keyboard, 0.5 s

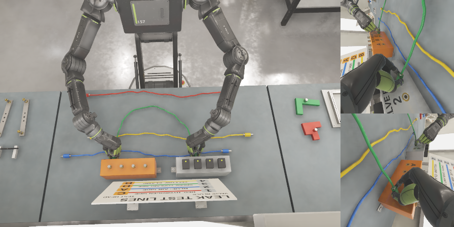R -263 1084 248, -3 75 -66, 100 8 4, 3, tips 16 35 124, 16 60 126, 6 45 63, -10 43 56, -22 42 51. L 106 1084 259, 5 75 -66, 100 -7 -1, 3, tips 17 -34 124, 16 -59 125, 7 -46 63, -10 -43 56, -22 -42 51. Base. Camera 1140, -1 92 39, 100 1 0

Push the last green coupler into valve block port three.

R> a1 s2 z16 thumb -3 -32 8 index -4 31 8 middle 0 -3 4 ring 0 -2 4 little -1 -1 3 L> d1 r1 s2 z14 thumb -2 29 8 index -4 -30 9 middle 0 2 5 ring 0 1 3 little 0 1 3 B -1 0 0.0
